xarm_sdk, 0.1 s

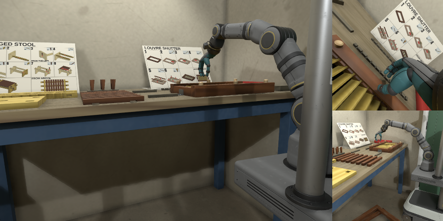R 616 66 886, 0 1 -100, 99 12 0, 31, tips 13 18 104, 18 61 105, 3 61 105. Base. Camera -389 582 893, 94 -29 -17, -30 -95 -2
arm.set_servo_cartesian([615.6, 65.8, 886.4, 179.9, -0.4, 97.1])
arm.set_gripper_position(325)
arm.move_thumb(12.7, 17.7, 104.4)
arm.move_index(18.1, 61.2, 105.2)
arm.move_middle(3.4, 61.0, 105.3)
base.move(0.0, 0.0, 0.0)

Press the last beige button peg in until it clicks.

arm.set_servo_cartesian([617.5, 44.1, 874.2, 180.0, -0.4, 95.8])
arm.set_gripper_position(328)
arm.move_thumb(12.9, 17.4, 104.1)
arm.move_index(18.1, 61.3, 105.2)
arm.move_middle(3.5, 60.2, 105.4)
base.move(-0.1, 0.0, 0.0)
